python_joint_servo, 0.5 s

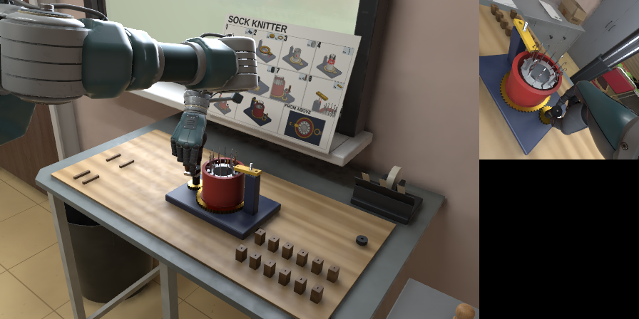R joints 78 18 -107 63 -73 99 29, 505 -98 87, 1 0 -100, -96 -27 -1, 12, tips 15 29 125, 15 65 126, 6 45 70, -10 42 62, -21 41 57. Torso joints 813. Base. Camera -298 -619 636, 79 39 -48, 46 -89 4
arm.servo_j([1.364, 0.322, -1.860, 1.106, -1.280, 1.724, 0.499])
arm.gripper.move(0.012)
arm.move_thumb(0.015, 0.029, 0.125)
arm.move_index(0.015, 0.065, 0.126)
arm.move_middle(0.006, 0.045, 0.070)
arm.move_ring(-0.010, 0.042, 0.062)
arm.move_little(-0.021, 0.041, 0.057)
torso.move(0.813)
base.move(0.000, 0.000, 0.000)

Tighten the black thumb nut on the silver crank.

arm.servo_j([1.365, 0.323, -1.860, 1.107, -1.281, 1.724, 0.500])
arm.gripper.move(0.011)
arm.move_thumb(0.000, 0.031, 0.124)
arm.move_index(0.030, 0.063, 0.125)
arm.move_middle(0.006, 0.045, 0.069)
arm.move_ring(-0.010, 0.042, 0.061)
